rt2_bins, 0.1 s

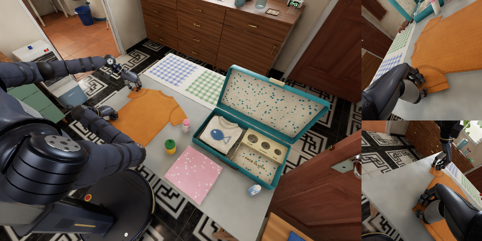R 332 153 16, 0 0 -100, 97 23 0, 18, tips 15 32 124, 21 64 125, 4 66 125, -12 63 122, -28 64 109. L 594 204 16, 0 0 -100, -47 88 0, 16, tips 15 -33 124, 21 -64 125, 4 -65 125, -12 -63 122, -28 -64 109. Base. Camera 125 -494 765, 47 33 -82, 57 -82 -1

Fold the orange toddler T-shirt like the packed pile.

0 128 128 128 128 128 128 255 128 130 127 128 126 128 128 127 128 128 128 128 128 128 128 128 128 128 128 128 128 255 128 126 127 128 129 128 128 129 127 128 129 128 129 129 128 128 128 128
